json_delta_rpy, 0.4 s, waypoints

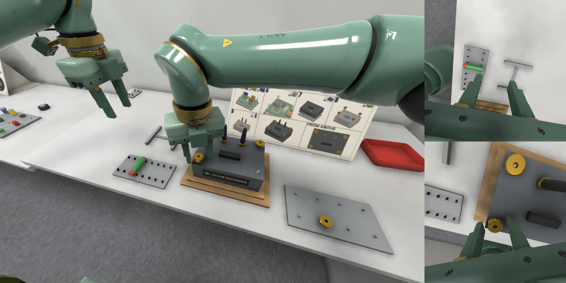R 443 116 913, 0 0 -100, 50 -87 0, 39. L 479 342 992, 0 0 -100, 100 0 0, 45. Base. Camera 235 22 1187, 68 19 -70, 27 -96 0

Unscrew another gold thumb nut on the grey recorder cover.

{"right": {"position": {"x": 0.1, "y": 0.1, "z": 0.7}, "grip": 0.28}, "left": {"position": {"x": 0.0, "y": -0.2, "z": 0.1}}, "base": {"forward": 0.2, "left": -0.2, "turn_left": 0.0}}
